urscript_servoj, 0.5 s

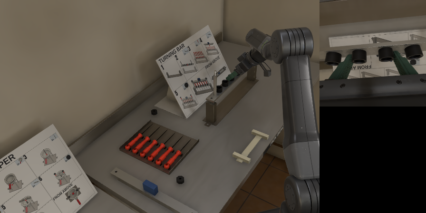R joints 9 48 55 38 54 -66, 775 -57 145, 50 42 -76, -64 77 0, 83. Torso joints 405. Base. Camera -460 473 962, 80 -11 -59, -20 -98 -9
servoj([0.1606, 0.8452, 0.9628, 0.6584, 0.9360, -1.1486])
rq_move(62)
set_torso([0.405])
set_base([0.000, 0.000, 0.0000])

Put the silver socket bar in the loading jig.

servoj([0.1617, 0.8637, 0.9732, 0.6747, 0.9143, -1.1736])
rq_move(93)
set_base([0.000, 0.000, -0.0001])
